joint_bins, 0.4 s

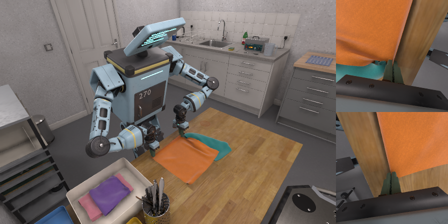R joints 59 42 -98 128 36 -82 2, 234 -148 774, 6 2 -100, 100 0 6, 2. L joints 74 34 -114 125 42 -76 14, 242 125 774, 6 0 -100, -100 0 -6, 2. Torso joints 492. Base. Camera 930 -661 1651, -61 58 -54, 71 70 -4

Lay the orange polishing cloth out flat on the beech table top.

131 125 134 115 165 129 113 55 134 126 129 114 168 139 109 55 128 128 128 128
